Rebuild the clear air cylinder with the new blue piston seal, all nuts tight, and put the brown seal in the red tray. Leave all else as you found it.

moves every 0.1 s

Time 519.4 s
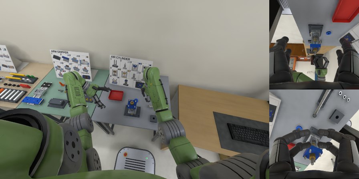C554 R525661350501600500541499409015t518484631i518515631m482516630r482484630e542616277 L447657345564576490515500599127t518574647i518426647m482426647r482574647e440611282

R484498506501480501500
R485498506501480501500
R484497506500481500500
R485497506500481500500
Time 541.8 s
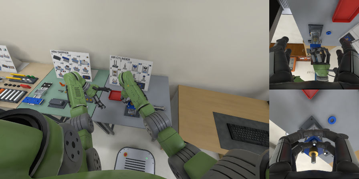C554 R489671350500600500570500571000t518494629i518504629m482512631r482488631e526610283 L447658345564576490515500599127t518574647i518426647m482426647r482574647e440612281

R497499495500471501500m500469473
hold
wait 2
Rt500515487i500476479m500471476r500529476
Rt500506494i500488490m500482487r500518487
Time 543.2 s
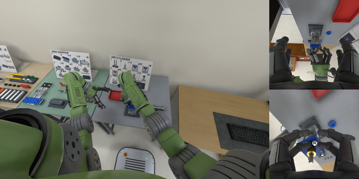C554 R488671350500600500565500576015t518484631i518515630m482516630r482484630e526610282 L447658345564576490515500599127t518574647i518426647m482426647r482574647e440612282

R506499503500543500500
R507499503500548500500
R508499502500549500500
R509499501501549500500
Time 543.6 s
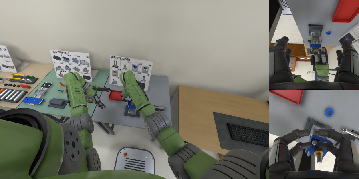C554 R491671352500600500598500518015t518484631i518515630m482516630r482484630e527612283 L447658345564576490515500599127t518574647i518426647m482426647r482574647e440612281

R507499499500538500500
R504500498500519500500
R501499499
hold
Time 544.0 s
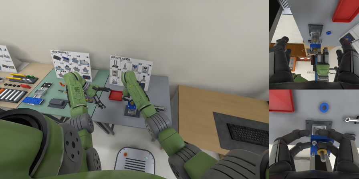C554 R492671352500600500600500492015t518484631i518515630m482516630r482484630e528614283 L447658345564576490515500599127t518574647i518426647m482426647r482574647e440612282

R500499499500500500500
hold
hold
Rt500506500i500495500m500495500r500505500
hold
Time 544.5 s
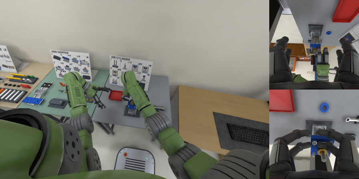C554 R492671352500600500600500492015t518484631i518515630m482516630r482485630e528613283 L447658345564576490515500599127t518574647i518426647m482426647r482574647e440612281

Rt500506500m500495500r500505500
Rt500504500i500495500m500495500r500505500
Rt500503500i500495500m500500499r500501500
Rt500503500m500500499r500500499
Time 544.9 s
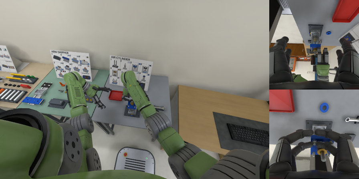C554 R492671352500600500600500492000t518492631i518508631m482512631r482489631e528613283 L447658345564576490515500599127t518574647i518426647m482426647r482574647e440612282

Rt500504500i500496500m500500499r500500499
Rt500504496i500493495m500491495r500509495
Rt500510491i500483487m500480488r500520488
Rt500516485i500475477m500471478r500529478
Rt500517485i500474476m500469474r500531474
Ri500474477
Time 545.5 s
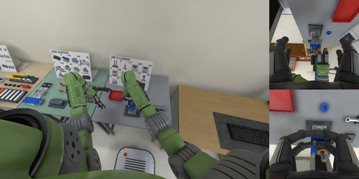C554 R492671352500600500600500492000t518495628i518505628m482512631r482489631e528613283 L447658345564576490515500599127t518574647i518426647m482426647r482574647e440612281

R500499499500490500500r500531473
R497499498500471500500
R495499498500457500500
R494499497501452500500
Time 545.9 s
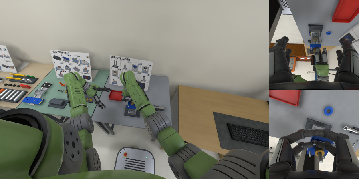C554 R491671351500600500596500526000t518495628i518505628m482512631r482489631e527612283 L448658345564576490515500599127t518574647i518426647m482426647r482574647e440612281

R495499495501451500500m500468474
R495499494500451500500
R497499495500462500500
R499499497500480500500
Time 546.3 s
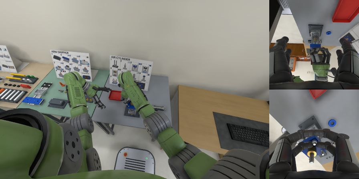C554 R488671350500600501561500579000t518495628i518505628m482512631r482489631e526610282 L447658345564576490515500599127t518574647i518426647m482426647r482574647e440612282

hold
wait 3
Rt500516487i500474478m500469474
Rt500511491i500481485m500475481r500525481
Rt500499498i500497496m500490493r500510493
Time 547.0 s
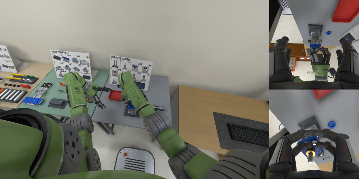C554 R488671350500600501557500582000t518495628i518505628m482512631r482489631e526610282 L447658345564576490515500599127t518574647i518426647m482426647r482574647e440613282

Rt500490502i500509502m500502499r500497499
Rt500490502i500511502m500504499r500496499
Ri500510503m500505500r500495500
Rt500497501m500503500
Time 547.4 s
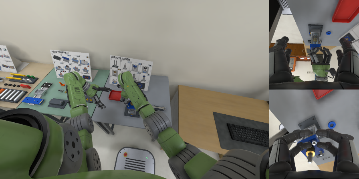C554 R488671350500600501557500582012t518485630i518514630m482515630r482485630e526610282 L447658345564576490515500599127t518574647i518426647m482426647r482574647e440612281

R501500498m500501500r500499500
R501500498500503500500
R503500501500520500500
R505499503500537500500
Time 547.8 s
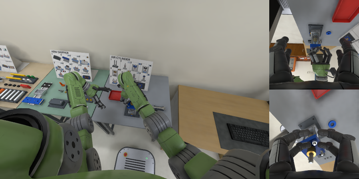C554 R489671350500600500565500576015t518484631i518515630m482516630r482484630e526610282 L447658345564576490515500599127t518574647i518426647m482426647r482574647e440613282

R507499503500547501500
R508499502500548501500
R509499501500548500500
R508499500500546500500
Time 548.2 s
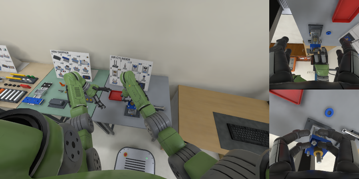C554 R491671351500600500598500518015t518484631i518516630m482516630r482484630e527612283 L447658345564576490515500599127t518574647i518426647m482426647r482574647e440612281

R505499500500530500500
hold
R501499499
hold
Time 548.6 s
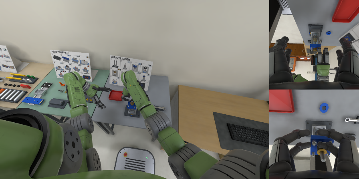C554 R493671352500600500600500492015t518484631i518516630m482516630r482484630e528613283 L447658345564576490515500599127t518574647i518426647m482426647r482574647e440612281

Rt500503500i500497500m500498500r500503500
Rt500506500i500495500m500495500r500505500
R501500498
Rt500504500i500495500m500495500r500505500
Rt500503500i500495500m500495500r500500499
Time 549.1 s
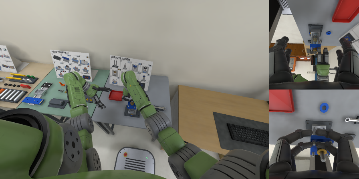C554 R492671352500600500600500492004t518490631i518511631m482512631r482488631e528613283 L447658345564576490515500599127t518574647i518426647m482426647r482574647e440612281

Rt500503500i500495500m500500501r500499500
Rt500503500i500495500m500500499
Rt500504500
Rt500501499i500496498m500495498r500505498
Rt500502497i500495496m500494497r500506497
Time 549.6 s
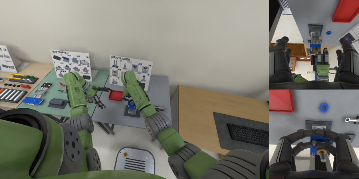C554 R493671352500600500600500492000t518493631i518506631m482511630r482487631e528614283 L447658345564576490515500599127t518574647i518426647m482426647r482574647e440612281

Rt500503497i500494496m500492497r500507497
Ri500494496m500491496r500508496
R500499498500497500500t500504498i500493496m500490496r500509496
R497499498500481500500t500504497m500489495r500510495
R494499498501463500500t500505497i500492495m500489494r500511494
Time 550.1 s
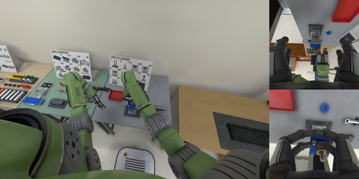C554 R492671352500600500600500502000t518493630i518505630m482511631r482487631e527613283 L447658345564576490515500599127t518574647i518426647m482426647r482574647e440612281

R493499496501453500500i500491495m500488494
R493499495500451500500t500506497i500490494m500487493r500512493
R494500494500451500500t500506496m500486492r500513493
R495500493500454500500t500507496i500489493r500514492
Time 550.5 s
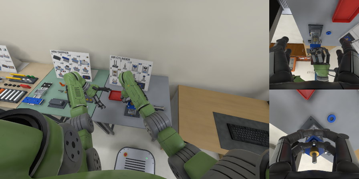C554 R489671351500600501576500565000t518494630i518505630m482511631r482488631e526611282 L447658345564576490515500599127t518574647i518426647m482426647r482574647e440612281

R497500494500471500500t500507495i500488492m500485491
R499500496500489500500t500508495m500484490r500515491
Ri500487492m500483490r500516491
R501500498t500509495i500487491m500482489r500516490
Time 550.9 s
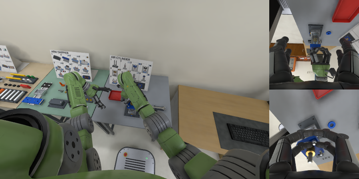C554 R488671350500600501557499582000t518494630i518504629m482511631r482488631e526610282 L447658345564576490515500599127t518574647i518426647m482426647r482574647e440612281

Rr500517490
Rt500504496i500492494m500487492r500512492
Rt500496500i500502499m500496497r500504497
Rt500491501i500510501m500503499r500497499
Rt500492501i500511501m500504499r500496499
Rm500505500
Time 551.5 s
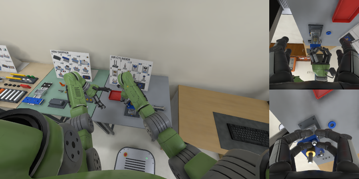C554 R488671349500600501557499582009t518487630i518511630m482513630r482487630e526610282 L447658345564576490515500599127t518574647i518426647m482426647r482574647e440612281

R501499499500500501500m500503500
hold
R501499500500503500500
R503499501500519500500
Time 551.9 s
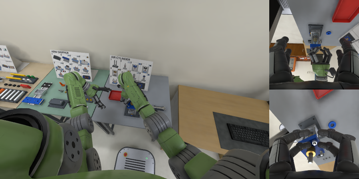C554 R488671350500600500558500582015t518485630i518516630m482516630r482484630e526610282 L447658345564576490515500599127t518574647i518426647m482426647r482574647e440612282

R505499503500537500500
R507499503500547500500
R507499502500549500500
R508499501500549500500
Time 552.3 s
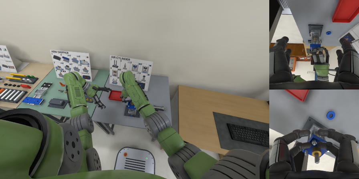C554 R490671351500600500594500535015t518485630i518516630m482516630r482484630e527612283 L447658345564576490515500599127t518574647i518426647m482426647r482574647e440612281

R508499500500546500500
R506499499501529500500
R503499499501511500500
hold
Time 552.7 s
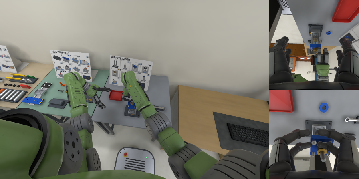C554 R493671352500600501600500492015t518485630i518516630m482516630r482484630e528614282 L447658345564576490515500599127t518574647i518426647m482426647r482574647e440612281

hold
Rt500504500i500498500m500498500r500502500
Rt500506500i500496500m500495500r500504500
hold
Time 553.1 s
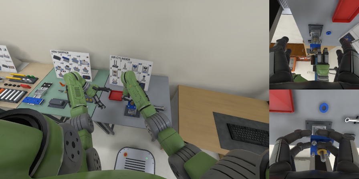C554 R493671352500600501600500492008t518489630i518513630m482513630r482486630e528614282 L447658345564576490515500599127t518574647i518426647m482426647r482574647e440612281

Rt500504500i500496500m500495500r500504500
R500499498t500503500i500496500m500495500r500504500
Rt500503500i500496500m500500501r500500501
Rt500503500i500496500m500500499r500499500
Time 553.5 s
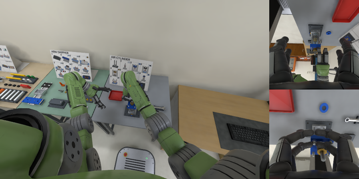C554 R492671352500600501600500492000t518493630i518509630m482512632r482488631e528614282 L447658345564576490515500599127t518574647i518426647m482426647r482574647e440612281

Rt500503500i500495500m500500499
Rt500501500i500498500m500499499r500501499
Rt500502498i500495497m500492497r500508497
Rt500503497i500494496m500491496r500508496
Rt500504497i500493496m500490496r500509496
R500500499500497500500t500504497i500493496m500489494r500510495
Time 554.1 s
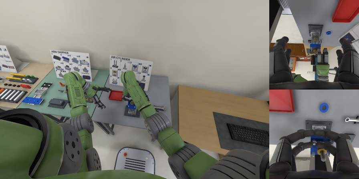C554 R492671352500600501600500492000t518494630i518506630m482512631r482488631e528614282 L447658345564576490515500599127t518574647i518426647m482426647r482574647e440612282

R498500499500481500500t500504497i500493496m500488494
R495500498500463500500t500505497i500492495m500488493r500511494
R494500497500453500500t500505497i500491495m500487493r500512494
R494500496500451500500t500506496i500491494m500486492r500513493
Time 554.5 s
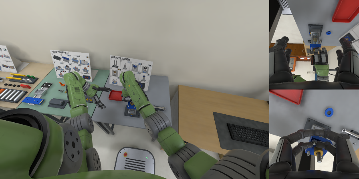C554 R490671351500600500594500535000t518495630i518506630m482512631r482488631e527612283 L447658345564576490515500599127t518574647i518426647m482426647r482574647e440612282

R494500495500452500500i500490493m500485491r500514492
R495500494500455500500t500507496i500489493
R497500495500471500500t500507495i500488492m500484490r500515491
R499500497500488501500t500507495m500483490r500516491
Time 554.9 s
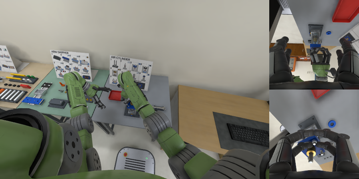C554 R488671350500600501560499580000t518495629i518506629m482512631r482488631e526610282 L447658345564576490515500599127t518574647i518426647m482426647r482574647e440612282

Rt500508495i500487492m500482489r500517490
Rt500508494i500487491m500481488r500517489
hold
Rt500504496i500492494m500486491r500513492
Rt500496500i500502499m500496497r500504497
R500500499500501500500t500490502i500509502m500503499r500497500
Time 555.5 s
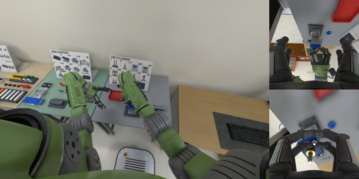C554 R488671350500600500556500583000t518494629i518506628m482512631r482489631e526610282 L447658345564576490515500599127t518574647i518426647m482426647r482574647e440612282

Rt500491502i500510502m500504499r500496500
Rm500504500r500495500
Rr500497500
Rt500499500m500501500r500499500
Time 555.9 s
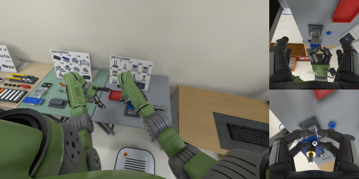C554 R488671350500600500556500583014t518485631i518515630m482515630r482485630e526610282 L447658345564576490515500599127t518574647i518426647m482426647r482574647e440612281

R502499499500504500500
R504499501500520500500
R505499503500537500500
R507499503500546500500
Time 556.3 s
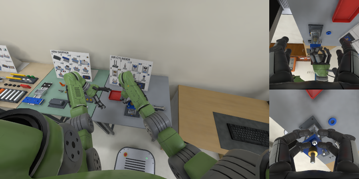C554 R489671350500600500576500565015t518485631i518516630m482516630r482484630e526611283 L447658345564576490515500599127t518574647i518426647m482426647r482574647e440613282

R507499503500549500500
R508499501500549500500
R508499500501545500500
R506500499501529500500
